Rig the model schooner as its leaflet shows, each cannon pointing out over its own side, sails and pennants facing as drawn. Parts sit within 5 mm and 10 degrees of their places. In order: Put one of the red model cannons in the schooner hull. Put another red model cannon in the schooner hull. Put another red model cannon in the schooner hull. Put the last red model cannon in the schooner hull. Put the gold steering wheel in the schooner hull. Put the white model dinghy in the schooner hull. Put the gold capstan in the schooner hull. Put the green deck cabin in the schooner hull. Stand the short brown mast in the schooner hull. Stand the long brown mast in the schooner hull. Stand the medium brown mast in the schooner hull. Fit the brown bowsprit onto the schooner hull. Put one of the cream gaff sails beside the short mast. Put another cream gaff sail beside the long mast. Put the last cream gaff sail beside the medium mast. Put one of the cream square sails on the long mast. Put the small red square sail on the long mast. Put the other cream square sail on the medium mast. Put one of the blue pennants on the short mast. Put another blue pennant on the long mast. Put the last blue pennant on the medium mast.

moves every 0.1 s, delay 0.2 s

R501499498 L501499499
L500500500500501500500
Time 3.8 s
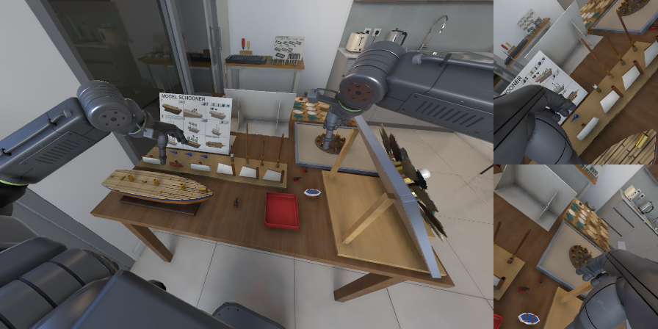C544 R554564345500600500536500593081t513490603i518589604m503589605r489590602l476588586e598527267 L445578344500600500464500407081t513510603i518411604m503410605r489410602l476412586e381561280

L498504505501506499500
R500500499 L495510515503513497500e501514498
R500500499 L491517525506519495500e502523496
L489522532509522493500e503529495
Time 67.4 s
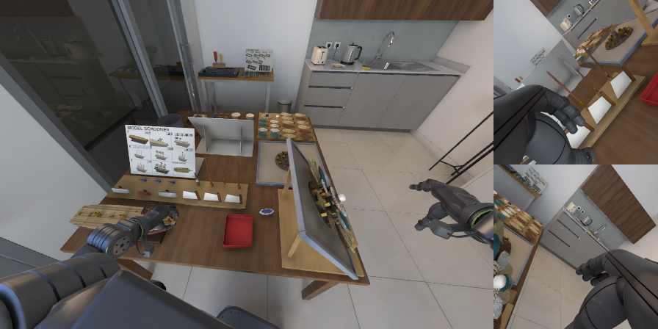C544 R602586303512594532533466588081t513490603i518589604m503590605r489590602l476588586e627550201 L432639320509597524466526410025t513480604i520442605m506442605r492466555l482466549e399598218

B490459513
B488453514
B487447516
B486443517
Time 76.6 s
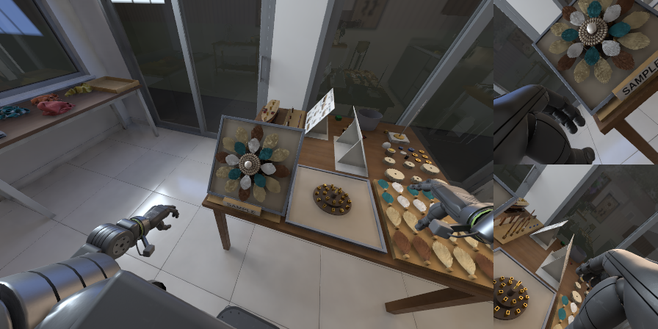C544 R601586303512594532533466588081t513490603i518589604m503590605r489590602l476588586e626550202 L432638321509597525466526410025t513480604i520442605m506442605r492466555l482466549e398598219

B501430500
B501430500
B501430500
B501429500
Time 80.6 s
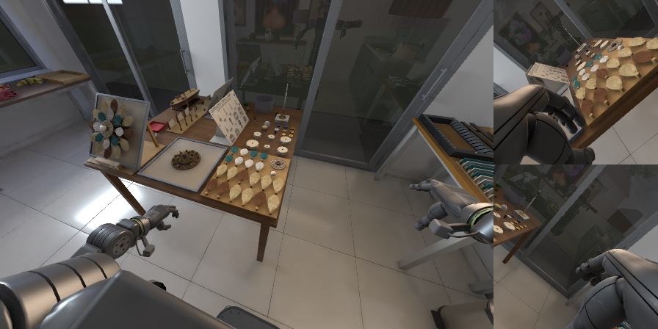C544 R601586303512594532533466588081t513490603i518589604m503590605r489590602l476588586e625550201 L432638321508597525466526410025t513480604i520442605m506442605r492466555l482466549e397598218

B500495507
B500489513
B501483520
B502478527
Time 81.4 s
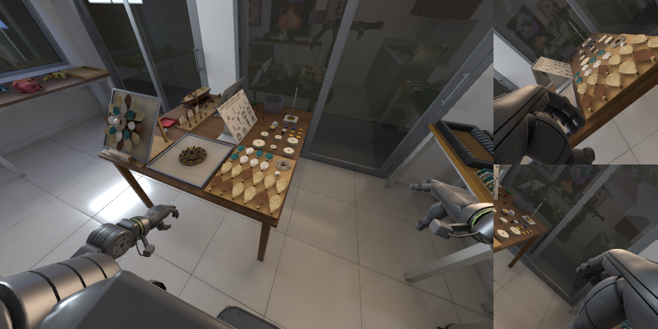C544 R602586303512594532533466588081t513490603i518589604m503590605r489590602l476588586e626550202 L432638321509597525466526410025t513480604i520442605m506442605r492466555l482466549e398598219

B504455556
B504451561
B505447566
B506444570
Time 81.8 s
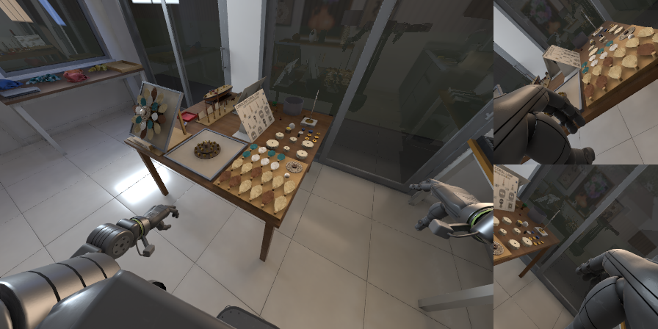C544 R602586303512594532533466588081t513490603i518589604m503590605r489590602l476588586e626550202 L432638321509597525466526410025t513480604i520442605m506442605r492466555l482466549e398598219

B507441573
B507438576
B507437579
B507435581
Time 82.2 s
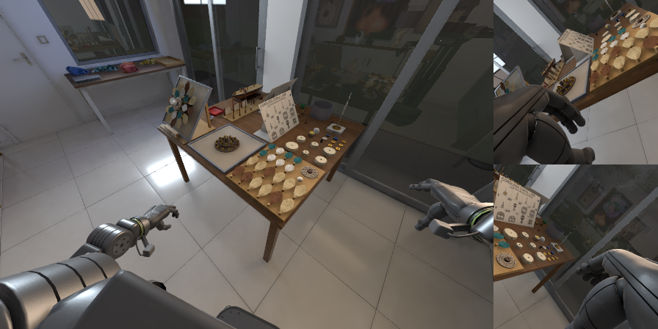C544 R601586303512594532533466588081t513490603i518589604m503590605r489590602l476588586e630550205 L432638321509597525466526410025t513480604i520442605m506442605r492466555l482466549e401598215

B508434582
B508433583
B508433584
B508433584
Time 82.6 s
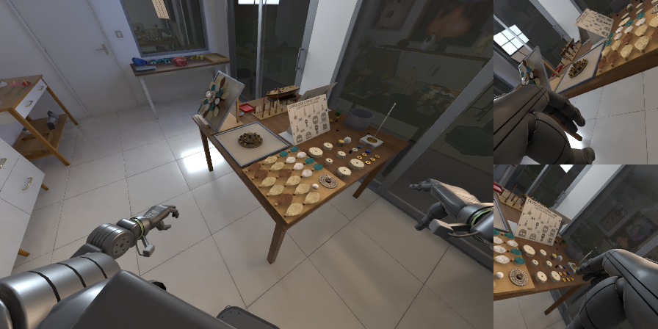C544 R601586303512594532533466588081t513490603i518589604m503590605r489590602l476588586e626550202 L432638321509597525466526410025t513480604i520442605m506442605r492466555l482466549e398598219

B508434583
B508435581
B507436579
B507437577
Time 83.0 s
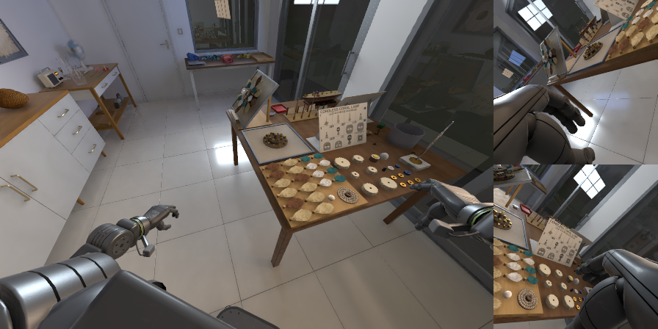C544 R601586303512594532533466588081t513490603i518589604m503590605r489590602l476588586e625550202 L432638321509597525466526410025t513480604i520442605m506442605r492466555l482466549e398598219

B506440575
B506443572
B506446567
B505449563
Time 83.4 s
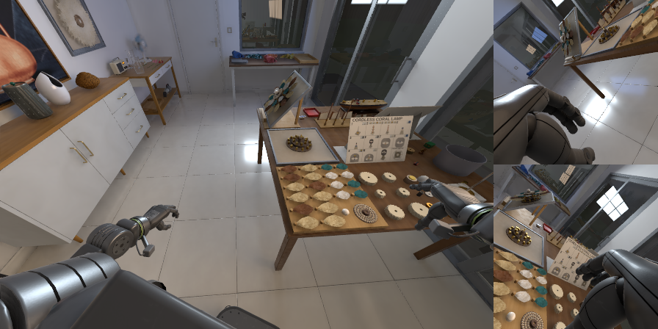C544 R601586303512594532533466588081t513490603i518589604m503590605r489590602l476588586e625550202 L432638321509597525466526410025t513480604i520442605m506442605r492466555l482466549e397598219

B504453558
B504458553
B504462548
B503466542
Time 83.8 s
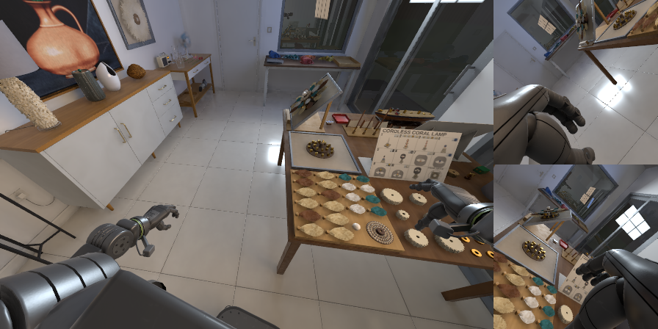C544 R601586303512594532533466588081t513490603i518589604m503590605r489590602l476588586e625550202 L432638321508597525466526410025t513480604i520442605m506442605r492466555l482466549e397598219

B502471536
B501477529
B501482523
B501487516
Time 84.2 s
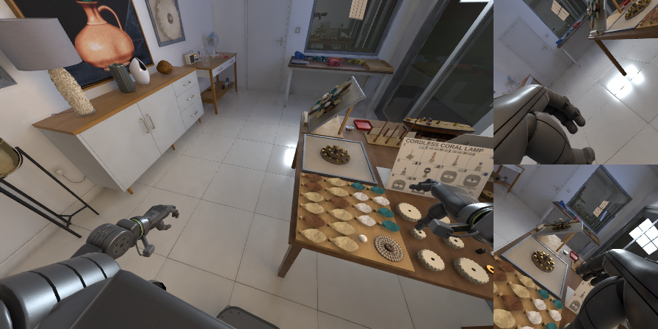C544 R601586303512594532533466588081t513490603i518589604m503590605r489590602l476588586e625550202 L432638321508597525466526410025t513480604i520442605m506442605r492466555l482466549e397598219

B501492509
B500496503
B500495501
B500490500
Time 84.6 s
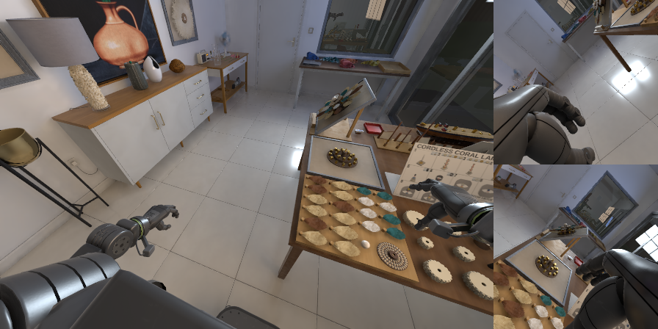C544 R601586303512594532533466588081t513490603i518589604m503590605r489590602l476588586e625550202 L432638321508597525466526410025t513480604i520442605m506442605r492466555l482466549e397598219

B500483500
B500476499
B501470499
B501464500
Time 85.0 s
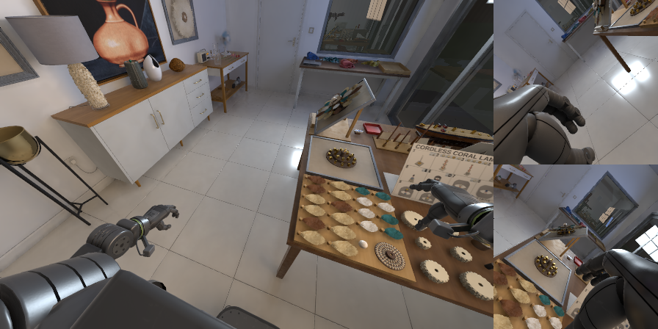C544 R602586303512594532533466588081t513490603i518589604m503590605r489590602l476588586e627550201 L432639321509597524466526410025t513480604i520442605m506442605r492466555l482466549e399598218

B501459500
B500454500
B501449500
B501444500
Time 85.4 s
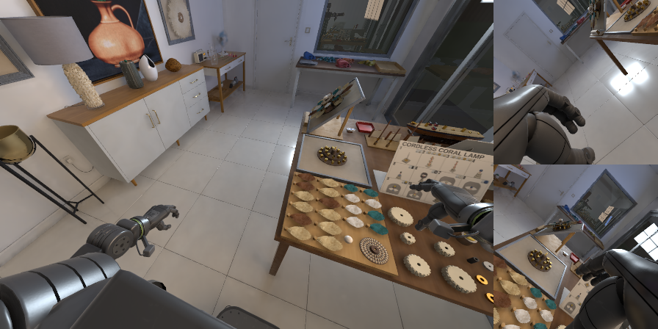C544 R601586303512594532533466588081t513490603i518589604m503590605r489590602l476588586e626550201 L432638321509597524466526410025t513480604i520442605m506442605r492466555l482466549e398598218

B501441499
B501438499
B501436500
B501434500
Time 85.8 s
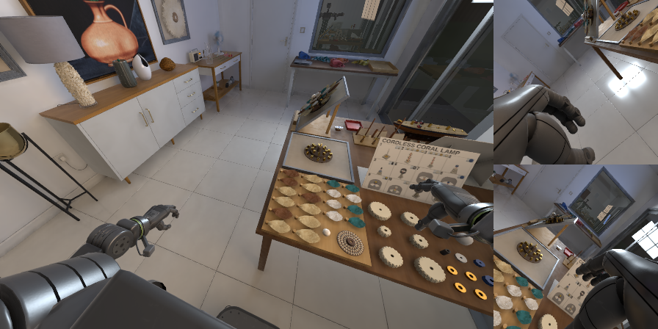C544 R601586303512594532533466588081t513490603i518589604m503590605r489590602l476588586e626550201 L432638321509597524466526410025t513480604i520442605m506442605r492466555l482466549e398598218

B501433500
B501433500
B501434500
B501435499
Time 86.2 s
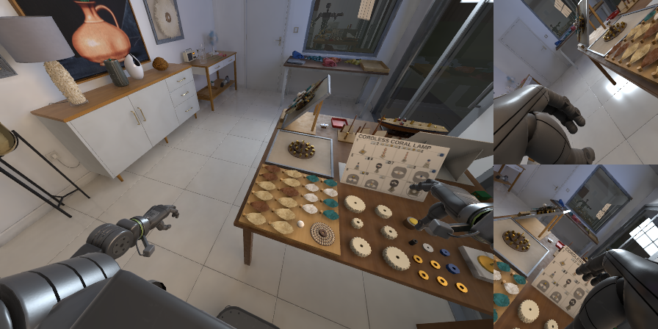C544 R601586303512594532533466588081t513490603i518589604m503590605r489590602l476588586e626550202 L432638321509597525466526410025t513480604i520442605m506442605r492466555l482466549e398598219

B501436499
B501438500
B501441500
B501445499
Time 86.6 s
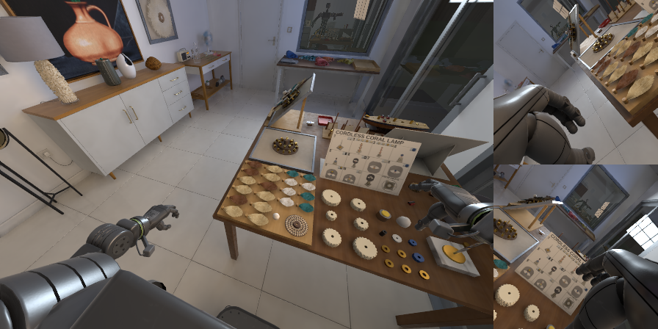C544 R601586303512594532533466588081t513490603i518589604m503590605r489590602l476588586e625550202 L432638321508597525466526410025t513480604i520442605m506442605r492466555l482466549e398598219

B501449499
B501453500
B501458500
B501464500
